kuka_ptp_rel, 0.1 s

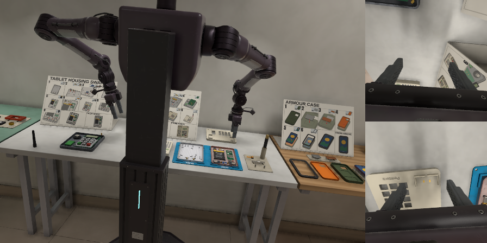R joints 67 44 -100 62 -59 -3 14, 520 -347 836, 0 0 -100, -100 -10 0, 78. L joints 81 86 -117 119 -47 -3 33, 320 295 922, 4 -31 -95, 99 11 0, 88. Torso joints 859. Base. Camera -939 -244 1400, 93 13 -34, 18 -98 9

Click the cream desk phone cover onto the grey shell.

R: PTP_REL {A1 -0.25, A2 -0.25, A3 -0.03, A4 -0.33, A5 0.24, A6 0.01, A7 -0.06}
R: GRIP(72.4)
